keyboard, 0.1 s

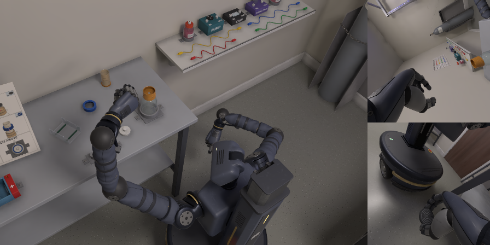R 316 1732 1181, 0 100 0, -41 1 -91, 42, tips 15 18 124, 24 74 125, 6 75 125, -10 41 59, -21 41 53. L -137 918 850, -31 14 94, -92 23 -33, 9, tips 15 -29 125, 15 -64 125, 7 -43 74, -10 -40 66, -21 -39 60. Base. Camera 2063, 6 78 62, 100 -8 0

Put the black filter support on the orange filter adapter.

R> d3 r7 s2 x15
